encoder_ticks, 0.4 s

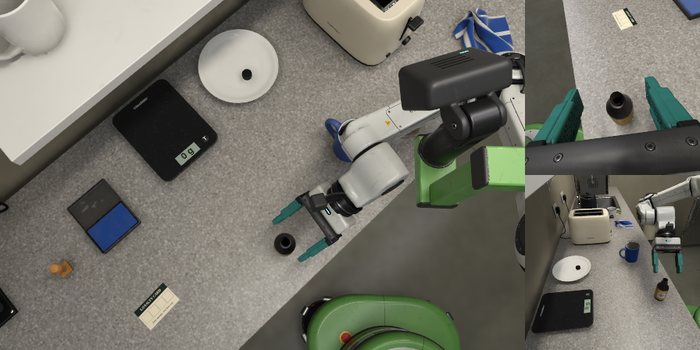R joints 12 62 -102 134 -114 48 -5, 349 372 152, -48 64 -60, 81 59 0, 77. Torso joints 524. Camera 260 415 1059, 23 2 -97, 4 -100 -2
2181,2754,891,3572,754,2598,1987,77,524

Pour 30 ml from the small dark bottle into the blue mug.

2183,2721,830,3527,714,2561,1953,73,524
